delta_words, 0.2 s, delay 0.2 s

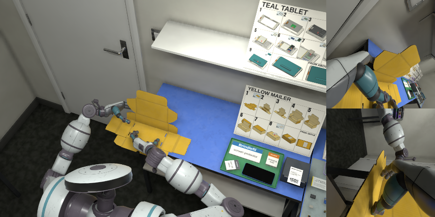R -195 1667 1080, 22 54 81, -95 -6 30, 105, tips 20 -5 153, 30 121 155, 6 121 155. L -271 1599 1190, 83 15 -54, -49 -25 -83, 86, tips 21 -5 153, 29 -111 154, 5 -111 154. Base. Camera 2487, -5 79 61, 100 6 0

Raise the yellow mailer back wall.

R down 10 tipnear 1 close 2t515501501i505498501m500500500 L left 8 down 7 near 12 tipaway 9 cw 2 tipright 5 close 2i500500500m500502500 B500500500
